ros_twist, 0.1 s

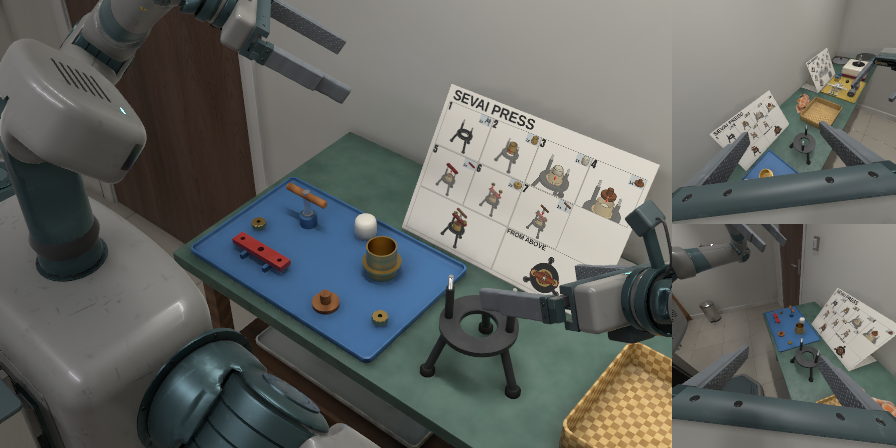R 468 -284 419, 18 80 -57, 93 -33 -17, 128. L 536 112 531, 59 -56 -58, -68 -74 3, 128. Base. Camera -187 -648 1133, 52 56 -65, 71 -70 -4

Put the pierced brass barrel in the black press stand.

right_twist: {linear: {x: 0.007, y: 0.015, z: 0.001}, angular: {x: 0.00, y: 0.00, z: 0.00}}
right_gripper: {position: 0.128}
left_twist: {linear: {x: 0.007, y: 0.017, z: -0.004}, angular: {x: 0.00, y: 0.00, z: 0.00}}
left_gripper: {position: 0.128}
cmd_vel: {linear: {x: -0.001, y: 0.005}, angular: {z: 0.01}}
